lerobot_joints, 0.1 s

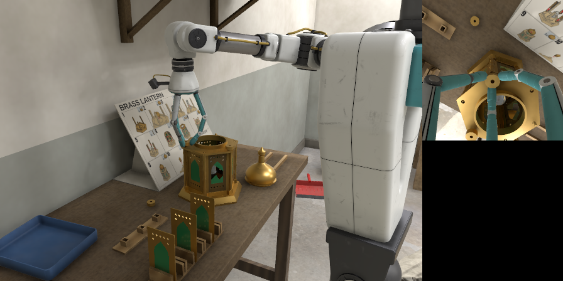R joints 88 47 -80 113 90 -98 141, 556 -188 177, 0 0 -100, 24 -97 0, 19, tips 0 -16 199, 14 9 199, -14 7 200. Torso joints 352. Base. Camera -82 499 511, 59 -74 -33, -79 -62 -1
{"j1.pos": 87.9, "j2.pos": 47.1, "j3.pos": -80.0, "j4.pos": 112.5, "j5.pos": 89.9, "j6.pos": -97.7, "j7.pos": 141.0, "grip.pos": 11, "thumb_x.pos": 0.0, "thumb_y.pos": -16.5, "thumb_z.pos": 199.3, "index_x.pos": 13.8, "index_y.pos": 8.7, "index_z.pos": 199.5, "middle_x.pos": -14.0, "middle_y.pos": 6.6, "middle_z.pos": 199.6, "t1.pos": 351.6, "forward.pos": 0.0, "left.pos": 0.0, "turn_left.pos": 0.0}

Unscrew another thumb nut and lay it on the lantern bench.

{"j1.pos": 88.0, "j2.pos": 47.1, "j3.pos": -80.3, "j4.pos": 112.4, "j5.pos": 89.9, "j6.pos": -97.6, "j7.pos": 103.1, "grip.pos": 3, "thumb_x.pos": 0.0, "thumb_y.pos": -7.1, "thumb_z.pos": 196.6, "index_x.pos": 3.9, "index_y.pos": 0.9, "index_z.pos": 195.6, "middle_x.pos": -2.6, "middle_y.pos": 2.0, "middle_z.pos": 195.2, "t1.pos": 352.5, "forward.pos": 0.1, "left.pos": 0.0, "turn_left.pos": 0.0}
